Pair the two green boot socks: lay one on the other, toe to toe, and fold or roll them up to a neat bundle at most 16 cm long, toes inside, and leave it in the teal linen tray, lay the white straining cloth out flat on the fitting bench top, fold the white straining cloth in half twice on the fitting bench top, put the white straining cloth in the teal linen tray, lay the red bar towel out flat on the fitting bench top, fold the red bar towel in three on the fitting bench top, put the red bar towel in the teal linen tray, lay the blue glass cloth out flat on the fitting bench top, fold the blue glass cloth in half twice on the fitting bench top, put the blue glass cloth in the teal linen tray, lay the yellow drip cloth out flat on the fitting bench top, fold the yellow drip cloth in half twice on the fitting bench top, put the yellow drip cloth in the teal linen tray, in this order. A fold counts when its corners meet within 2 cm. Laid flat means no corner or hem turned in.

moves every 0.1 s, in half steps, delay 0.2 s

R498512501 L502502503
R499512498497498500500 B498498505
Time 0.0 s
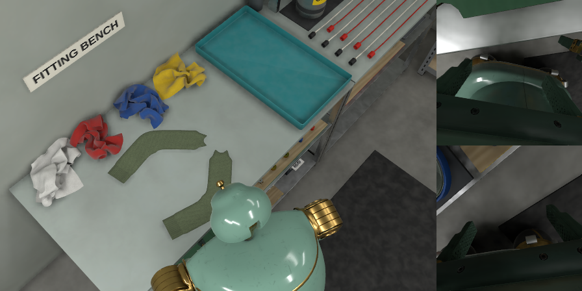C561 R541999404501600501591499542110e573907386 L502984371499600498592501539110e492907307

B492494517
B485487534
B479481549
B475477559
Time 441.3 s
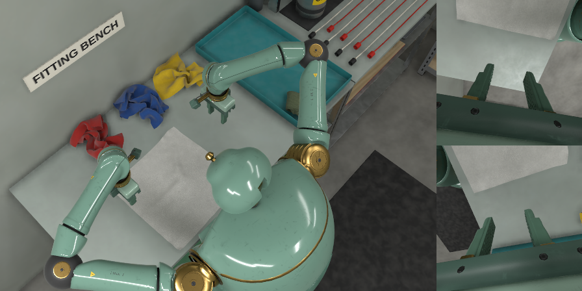C561 R506827457500600501426500568048e586767475 L436826385497600500571502430048e421780320

hold
R506502505 L506500505
Re427470490 Le492530466
R506504505 L505500504
Re426464488 Le495522464
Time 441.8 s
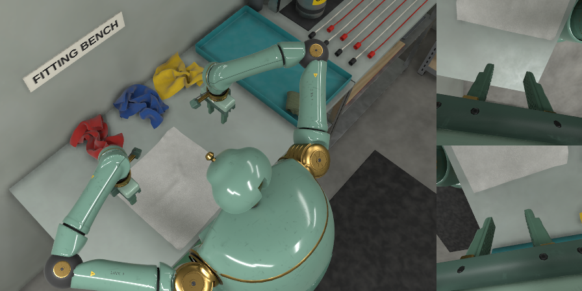C561 R506827457500600501426500568048e586767475 L436826385497600500571502430048e421780320

Re426462488 L505502504e497518462
Re424460489 L506500505e498516464
Re424462489 Le498518464
Re424462489 Le500516463
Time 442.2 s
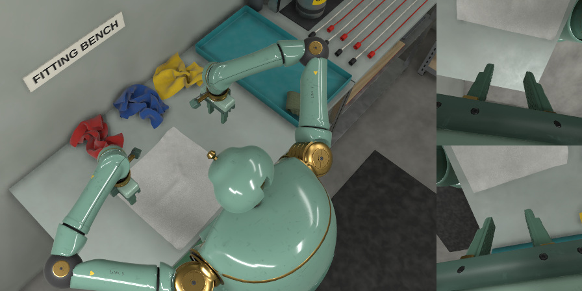C561 R506827457501600501426500568048e586765474 L436826385497600499571502430048e421779320

Re424462489 Le501512462
Re424460489 Le501508462
Re423462488 Le501510462
Re424466489 Le502512463
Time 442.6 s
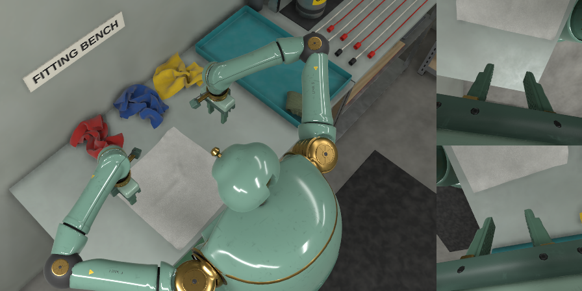C561 R506827457501600501426500568048e585760474 L436826385497600499571502430048e422776320

Re423464488 Le504508462
Re423460488 Le504504462
Re422462486 Le505506464
Re423464488 Le505504464
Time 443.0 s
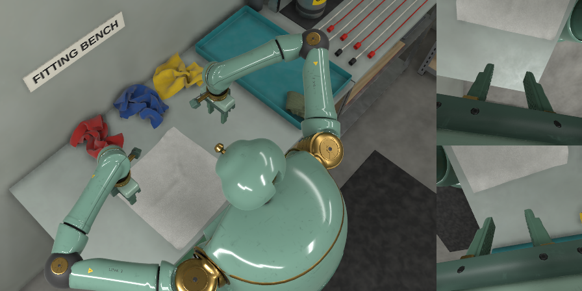C561 R506827457501600501426500568048e584756474 L436826385497600499571502430048e424773319

R506502505e422464486 L506498505e505502464
Re425470487 Le504504465
Re425476487 Le504506465
R506500505
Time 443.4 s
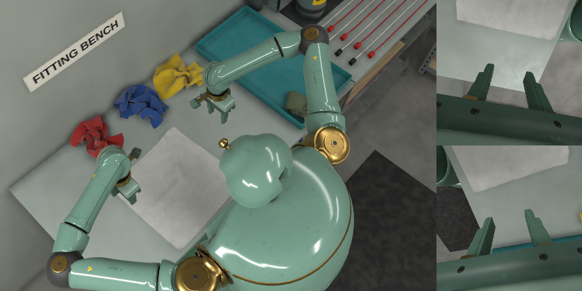C561 R506827457501600501426500568048e583751473 L436826385497600500571502430048e425770318

Re428480487 Le499510466
Re428484487 L507498502e499512466
hold
hold
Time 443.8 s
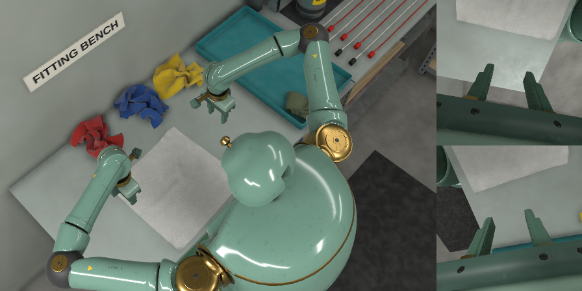C561 R506827457500600501426500568048e582749473 L436826385497600500571502430048e426768318

hold
hold
R502518503 L510514510
R496536505 L515534514
R488554507500498500500 L520554520499498498500
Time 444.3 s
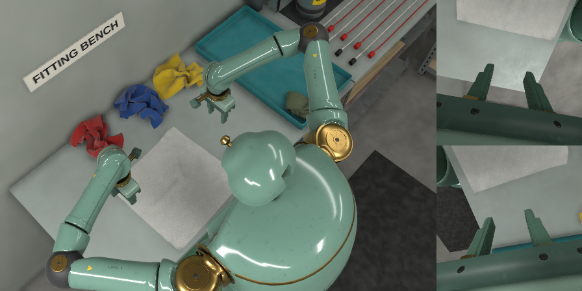C561 R506826457500600501426500568048e582748473 L436826385497600500571502430048e426768318

R482568506 L521568524
R484584505500498500500 L522580529500496500500
R484596505501496502500 L523586530
R484598505501496502500 L520592527500496500500
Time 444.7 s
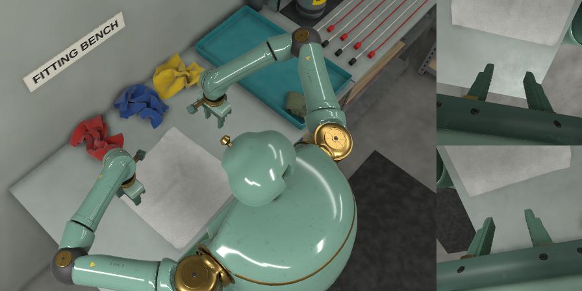C561 R503837457501600500426500567048e577754473 L439836388498600499572501431048e427774322

R484598502 L514598522502496499500
R486596501501496502500 L512598513502496499500
R490596500e408558464 L513594508
R497594500501498502500 L514592505501498502500
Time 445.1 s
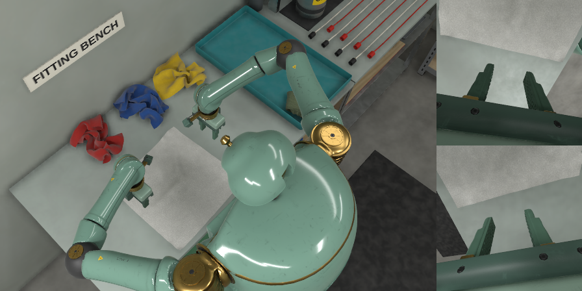C561 R498857457501600500424501565048e568767472 L441856394498600499574501433048e431787328

R500594500501498502500 L512592503501496502500
R502590499 L508586504
R503582498 L505580504
R504566499 L503564500500500500500
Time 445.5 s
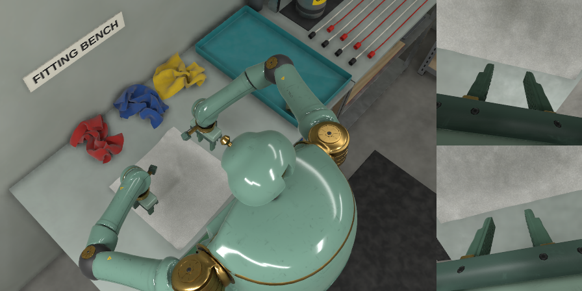C561 R496877457501600500423501564048e561779469 L443876395498600499575501434048e436799330

R504546499 L504544499
R504526499 L504522499
hold
hold
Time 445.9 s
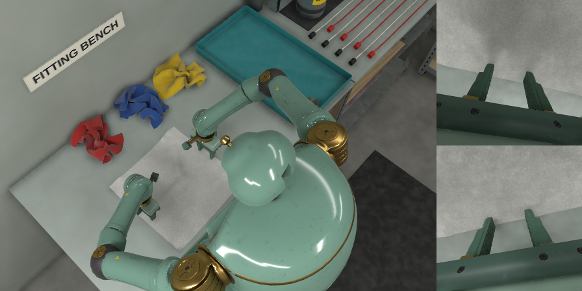C561 R496891456501600500423500564048e558790465 L443890395498600499576501434048e441806331

R505502504
hold
hold
hold
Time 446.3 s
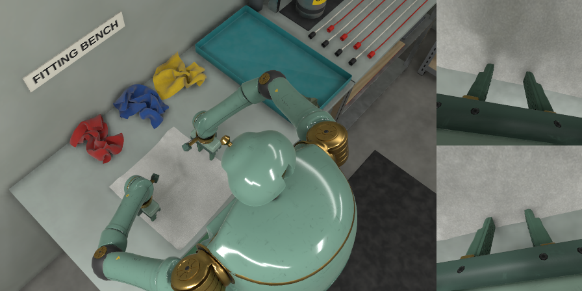C561 R495892456500600501423500564048e557790464 L443891395498600500576501435048e441806331

R506502501 L505500496
R504502499 L504502495
hold
hold
hold
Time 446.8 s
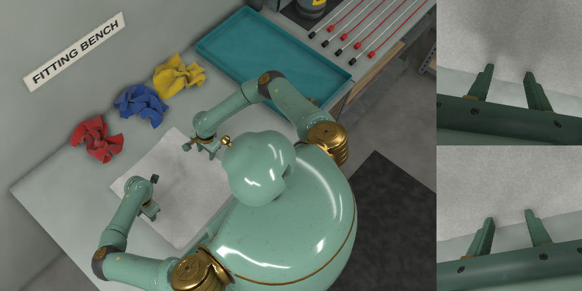C561 R495892456500600501423500564048e557790464 L443891395498600500576501435048e441806331

hold
R504504502 L506502501
R504508502 L506506501
R506508501 L506506498
R506508501 L506506498
R506508501 L506506498
R506508501 L507506500
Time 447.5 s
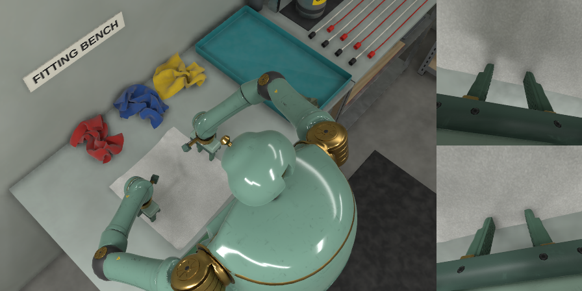C561 R495893456500600501423500564048e557791464 L442892395498600500576501435048e441807331

R506508501 L507506500
R506508501502500499495 L506506501500500500496
L504506499
L504506499499500498495
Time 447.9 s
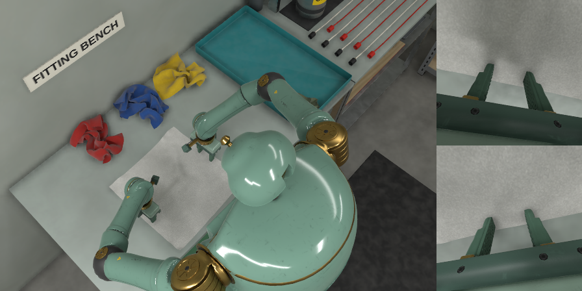C561 R495894456500600501423500564047e557792464 L443893395498600500576501435048e442807331

hold
R507508502500500500496 L506506498498500501496
hold
hold
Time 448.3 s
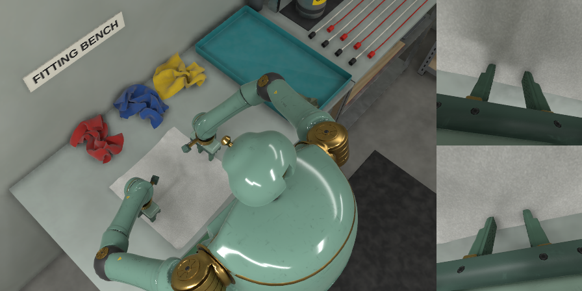C561 R495894456501600501423500564043e556792463 L443894395498600500576501435043e442808331

hold
R507508502500500500495 L506506498499500498495
hold
hold
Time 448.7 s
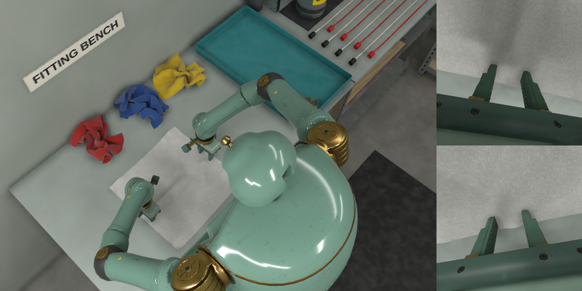C561 R495894456500600501423500564034e557792463 L443894395498600500576502435034e442808331

hold
R507508502502498499495 L503504498500500500496
hold
R507508502500500500500 L506506498
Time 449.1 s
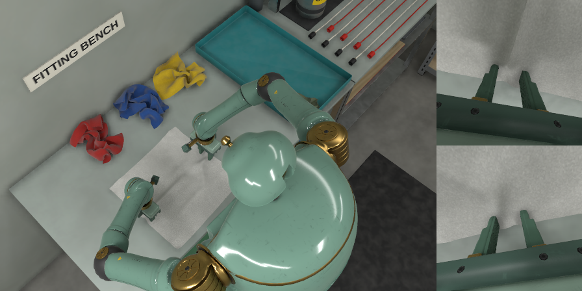C561 R495894456500600501423500564029e557792463 L443894395498600500576501435030e442808331

L506506498
R507508502500500500496 L506506498497502500495
hold
hold
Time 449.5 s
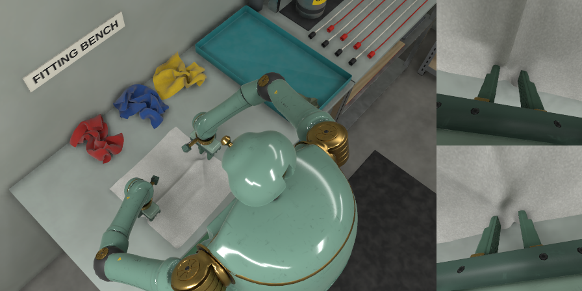C561 R495894456500600501423500564026e557792463 L443894395498600500576502435025e442808331

hold
R507508502502500499495 L504504499500500500496
hold
L506506498
hold
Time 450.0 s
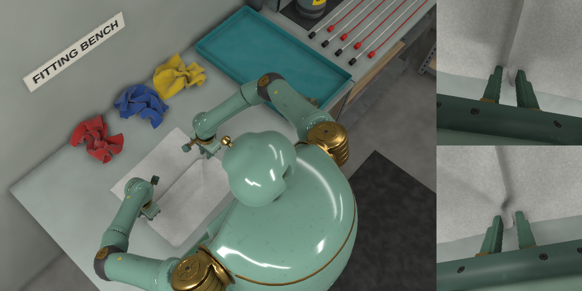C561 R495894456500600501423500564021e557792463 L443894395498600500575502434021e442808331

R508510501500500500496 L506506498497500500495
hold
R508508501
hold
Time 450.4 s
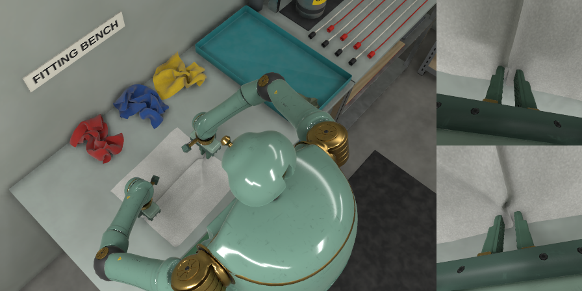C561 R495894456500600501423500564017e557792463 L443894395498600500575501434017e442808331

R507508502500498500495 L503506498500500500496
hold
L505504496
hold
R507510502502500499497 L504506499497500500496
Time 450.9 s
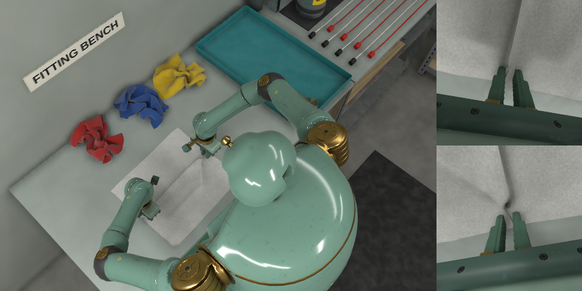C561 R495894456500600501423500563012e557792464 L443894395498600500575502434013e442808331

R507508502502500499497
R508508501500500500497
R507508502500500500500 L506506498500500500500
L506506498500500500497
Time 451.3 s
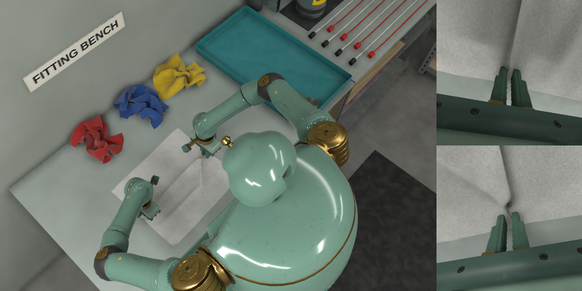C561 R495894456500600501423500563009e557792463 L443894395498600499576501435008e442808331

R508510501
R508510501502500499495
hold
R508508504
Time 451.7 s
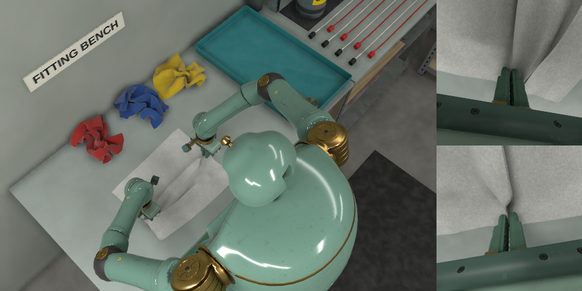C561 R495894456500600501423499564004e557792464 L443894395498600500576502435002e442808331

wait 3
L505504496
R508510501
L504506499
hold
R508508504
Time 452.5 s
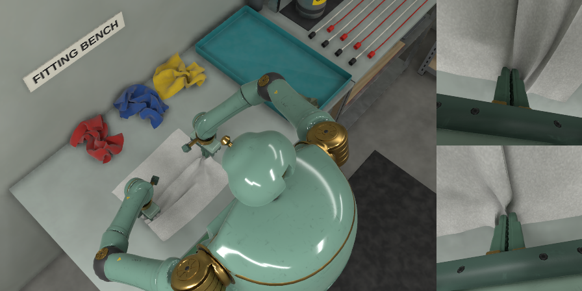C561 R495894456500600501423499564002e557792464 L443894395498600500576502435002e442808331

hold
hold
R508510501
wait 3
R508508504
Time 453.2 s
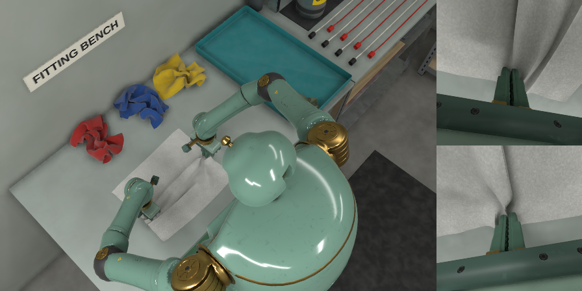C561 R495894456500600501423499564002e557792464 L443894395498600500576502435002e442808331

hold
hold
R508510501
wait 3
R507508502
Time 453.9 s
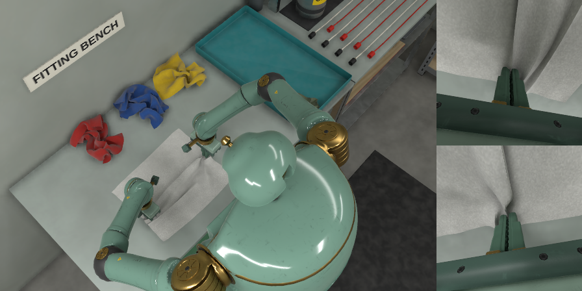C561 R495894456500600501423499564002e557792464 L443894395498600500576502435002e442808331

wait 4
R510510503
hold
hold
R507508502
hold
hold
R508510501
hold
hold
R508508504
hold
hold
R508510501
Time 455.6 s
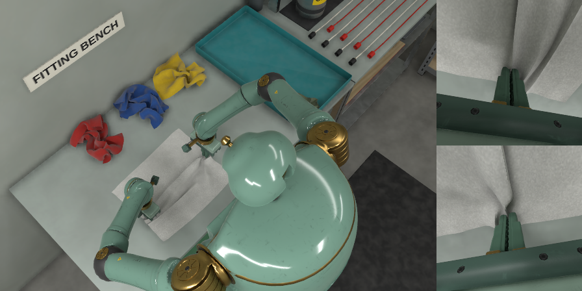C561 R495894456500600501423499564002e557792464 L443894395498600500576502435002e442808331

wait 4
R507508502
hold
hold
hold
R510510503
hold
hold
hold
R507508502
hold
hold
hold
R507496502 L506492498
R507482502 L506478498
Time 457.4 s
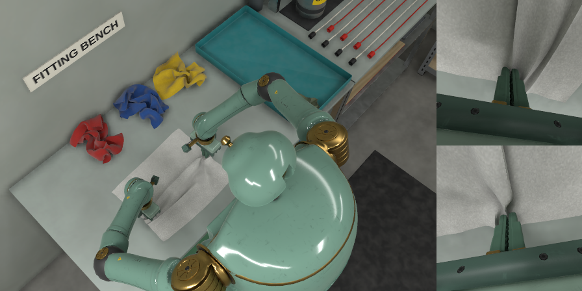C561 R495894456500600501423499564002e557792463 L443894395498600500576502435002e442808331

R507462502 L504458499
R510446503 L506444498498502501500
R513434500 L507434500
R516428498 L508430501499502498500
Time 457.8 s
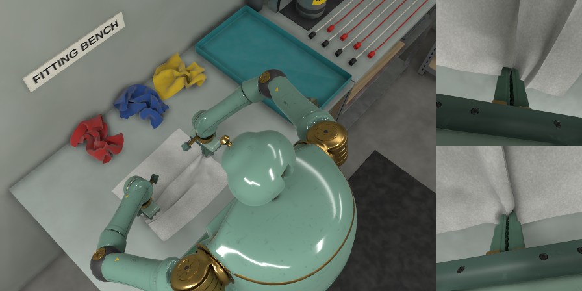C561 R495889456500600501423499564002e558789465 L443889395498600500576502435002e440805330

R519428496e469448498 L509428498499502498500
R521428494499502498500 L512428496
R523426488 L516424488497502500500
R529426478500502497500 L520420483497504500500
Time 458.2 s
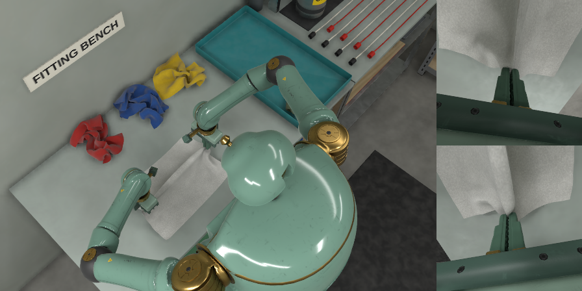C561 R497873455500600501423499564002e563778470 L443874394498600500575502433002e436798328

R534428475500504497500 L524422479
R538436474 L532430479497502500500
R540450473499502498500 L538446477497502500500
R541466472 L541464474497504500500
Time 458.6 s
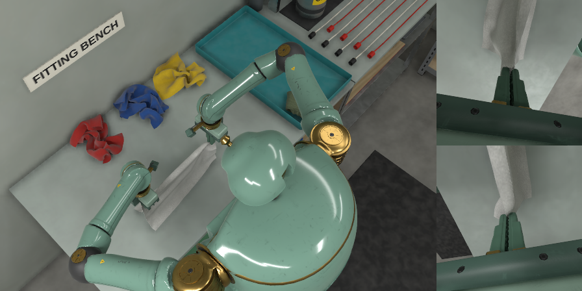C561 R501857450500600501424499565002e570766473 L446857391498600500573502432002e431789325

R548480467498502497500 L544478469
R554492462 L549486465496502495500
R559498458499502496500e450478490 L556492461
R564500455498502494500 L559496455495500496500
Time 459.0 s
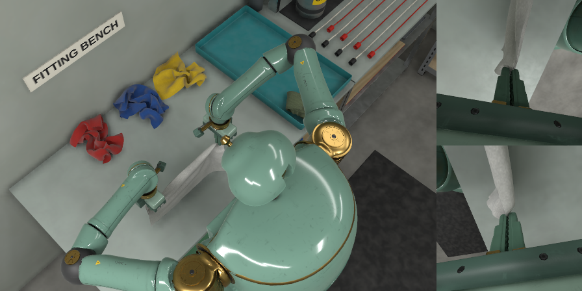C561 R509847443500600500425500566002e576760474 L453848385497600500572502431002e429783323

R564502452496500495500 L561496451494500495500
R564504449496500495500 L561496449494502495500
R561504449496502495500 L563496450495502496500
R561508451496502495500 L565500451494500495500
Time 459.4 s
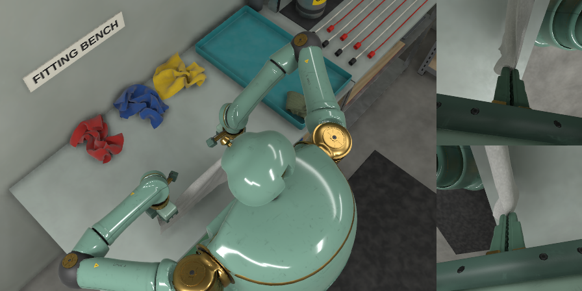C561 R521846432503600499426503567002e580759474 L464846374500600498572498430002e428782320

R562520453494500492500 L570512450492498493500
R562534456493500490500 L570528450490496490500
R547548470493500490500 L552542466490496490500
R529558486492498493500 L532552483491496492500
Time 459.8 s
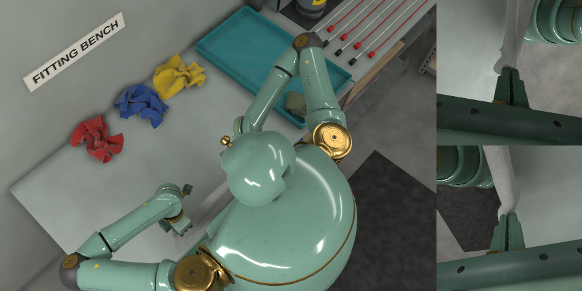C561 R533847420506600496427508568002e580761474 L476847363503600494570493429002e429784320

R513562498494498495500e430546487 L518560494494498495500
R507562502 L509562498
R505554504499500498500 L506552501496498498500
R505542504499500498500 L504540499
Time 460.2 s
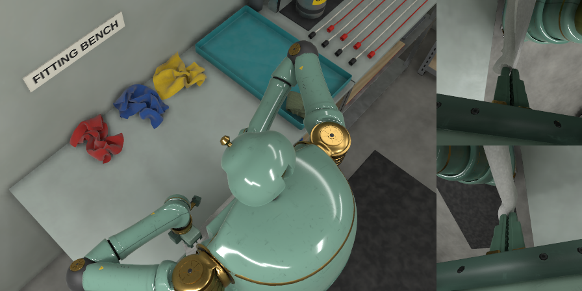C561 R539858414512599490427516567002e579770474 L483857357509599489570486430002e431793318

R506524505 L506522501499500498500
R506512505
R506506505
hold
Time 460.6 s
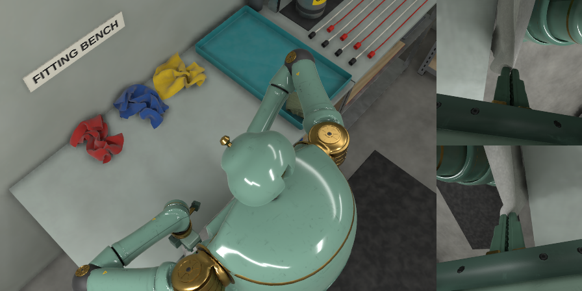C561 R539866414513599489427517567002e577776473 L482866357510599488570484431002e433798316

hold
hold
R508506507 L510502503
R508508507
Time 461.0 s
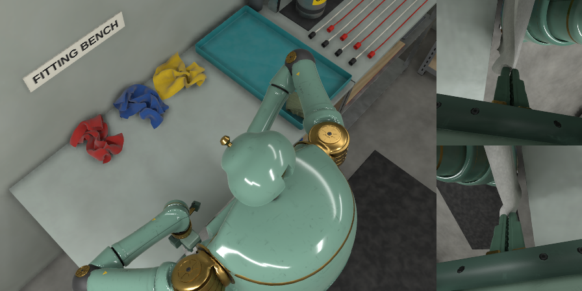C561 R539866414513599489427517567002e577777473 L482866357510599488570484430002e433798316

hold
L507502502
hold
hold
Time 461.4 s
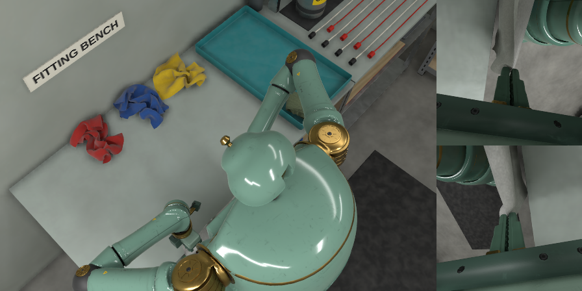C561 R539866414513599489428517567002e578777473 L483866357510599488570484430002e433798316

hold
hold
hold
hold
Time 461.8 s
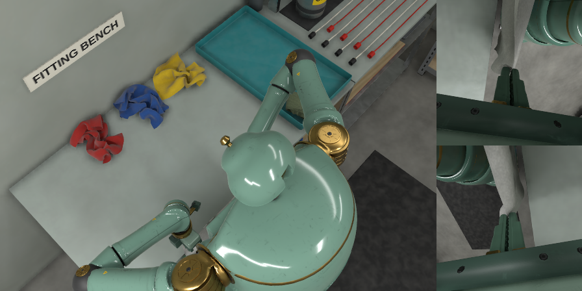C561 R539866414513599489427517567002e578777473 L483866357510599488570484430002e433798316

hold
hold
hold
hold
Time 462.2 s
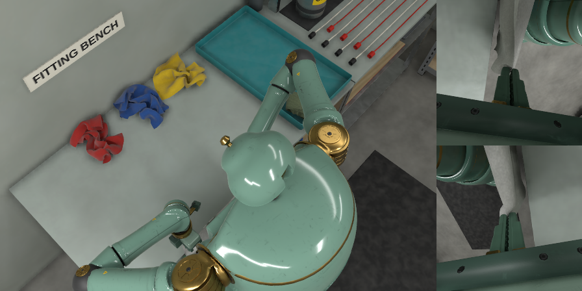C561 R539866414513599489427517567002e578777473 L483866357510599488570484430002e433798316

hold
hold
hold
hold
hold
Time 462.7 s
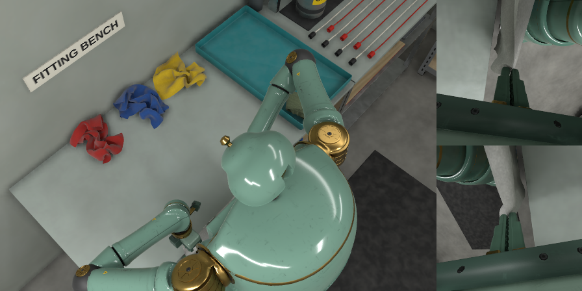C561 R539866414513599489427517567002e578777473 L483866357510599488570484430002e433798316

R500508513 L500506510497500500500
R493514520499500498500 L492512516496500498500
R483520528496500498500 L482518523
R476524531495500496500 L474522529496500495500
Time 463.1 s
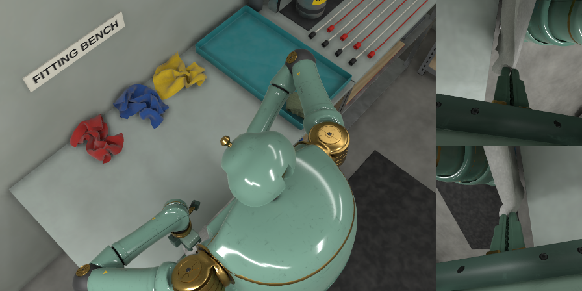C561 R538866415513598489427517567002e578777473 L482867358511599487570483430002e433798317

R469526536495502496500 L468526534494500495500
R466528538495502496500 L465528536495498496500
R466530541496500495500 L464526539495498496500
R464530542498500497500 L464524539496500495500
